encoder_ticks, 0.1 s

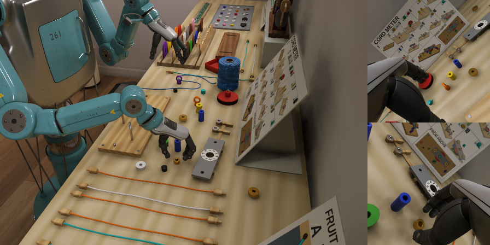R joints 39 23 -34 85 28 -65 14, 577 -174 32, 0 0 -100, 96 30 0, 36, tips 15 21 125, 21 72 126, 4 72 125. L joints 25 -4 -17 132 -10 -115 11, 437 142 181, 0 0 -100, -100 0 0, 96, tips 15 12 123, 21 -106 124, 4 -106 125. Torso joints 325. Base. Camera 814 -808 643, -26 77 -59, 95 31 -1
2490,2309,1656,3019,2362,1310,2203,36,15,21,125,21,72,126,4,72,125,2329,2003,1855,3552,1935,741,2171,96,15,12,123,21,-106,124,4,-106,125,325,0,0,2048

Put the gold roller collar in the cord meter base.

2486,2307,1655,3009,2359,1322,2201,36,15,21,125,21,72,126,4,72,125,2329,2003,1855,3552,1935,741,2171,96,15,12,123,21,-106,124,4,-106,125,325,0,0,2048
